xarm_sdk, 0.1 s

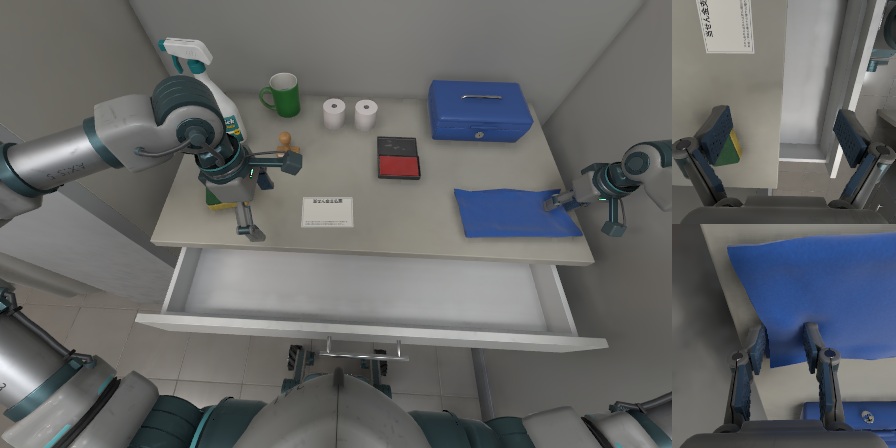R 546 -516 921, 21 0 -98, -3 100 0, 38. L 410 147 1059, 0 -17 -99, -100 -2 0, 96. Base. Camera 155 2 1504, 47 3 -88, 5 -100 0
right.set_servo_cartesian([546.1, -516.4, 920.6, -179.8, 12.3, -178.1])
right.set_gripper_position(338)
left.set_servo_cartesian([410.2, 147.2, 1059.3, 179.9, -9.9, -88.9])
left.set_gripper_position(849)
base.move(0.0, 0.0, 0.0)

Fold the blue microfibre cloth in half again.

right.set_servo_cartesian([545.9, -512.9, 915.0, -179.6, 12.2, -178.3])
right.set_gripper_position(220)
left.set_servo_cartesian([410.8, 146.9, 1058.8, 179.8, -9.9, -88.8])
base.move(-0.3, -0.1, 0.0)
